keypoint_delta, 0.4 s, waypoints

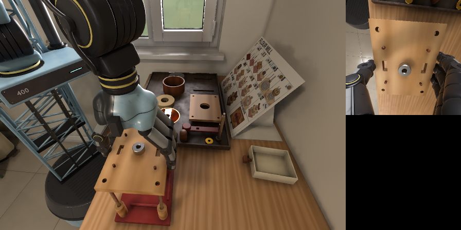R -92 318 239, -1 100 0, 100 1 -6, 134, tips 0 -76 177, 30 81 179, 0 81 179, -30 80 179. Camera 1364, -2 66 75, 100 3 0

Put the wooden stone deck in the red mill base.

R500508499514500498485499500t500529502i500487503m500487503r500485503
